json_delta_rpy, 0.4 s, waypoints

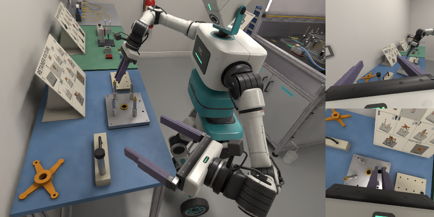R 500 -97 177, 39 10 -92, 25 -97 0, 14. L 396 435 344, 73 -68 -7, -68 -74 2, 128. Base. Camera 446 761 709, -17 -75 -64, -99 13 11

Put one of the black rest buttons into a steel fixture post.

{"right": {"position": {"x": 16.6, "y": 93.4, "z": 9.0}, "rotation": {"roll": 0.4, "pitch": -0.1, "yaw": 10.5}, "grip": 0.00}, "left": {"position": {"x": -0.2, "y": -0.2, "z": 0.0}, "rotation": {"roll": 0.0, "pitch": -0.1, "yaw": 0.1}}}
